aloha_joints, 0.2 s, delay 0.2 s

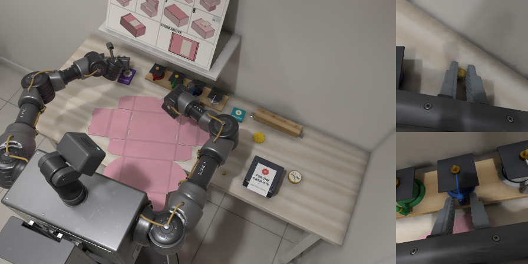R joints 87 10 -100 83 -63 -49 -22, 707 -73 816, 76 -4 -64, -6 -100 0, 24. L joints 73 30 -79 70 -41 -54 -60, 789 316 797, 75 28 -60, 35 -94 0, 14. Torso joints 606. Camera -146 -412 2138, 46 16 -87, 38 -93 3
[1.268, 0.527, -1.381, 1.223, -0.713, -0.950, -1.045, 0.13, 1.523, 0.171, -1.743, 1.443, -1.102, -0.862, -0.376, 0.22, 0.606]

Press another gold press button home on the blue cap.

[1.286, 0.531, -1.328, 1.258, -0.806, -0.978, -1.009, 0.00, 1.535, 0.193, -1.711, 1.540, -1.219, -0.886, -0.268, 0.22, 0.606]
